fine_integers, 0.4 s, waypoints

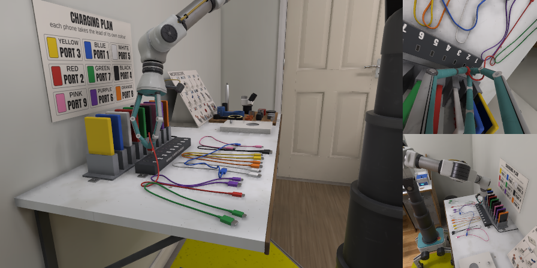R 579 -78 73, -4 30 -95, 4 95 29, 0, tips 0 -13 197, 3 1 200, -3 1 199. Base. Camera 214 562 286, 30 -92 -25, -95 -30 -2
57883,-7802,7268,-492,-30659,-4632,17,0,-1283,19684,283,107,19972,-331,143,19942,0,0,0

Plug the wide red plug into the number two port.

57979,-7855,7136,-330,-30648,-4586,7142,0,2201,17996,-4613,-2698,16373,4466,-2560,16444,25,0,1
